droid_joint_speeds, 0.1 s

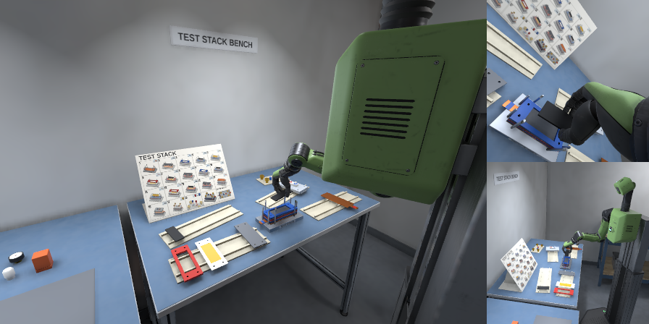R joints -16 33 130 -90 38, 362 -337 136, -12 -19 -97, 90 -44 -3, 32, tips 15 23 124, 23 70 126, 6 70 125, -10 43 56. Torso joints 829. Base. Camera 37 456 559, 52 -79 -32, -83 -56 1

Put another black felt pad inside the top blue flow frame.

[0.01, -0.01, 0.00, 0.00, -0.01, 0.82, 0.000, 0.000, 0.000, 0.000, 0.000, 0.000, 0.000, 0.000, 0.000, 0.000, 0.000, 0.000, 0.000, 0.000, 0.000, 0.01]
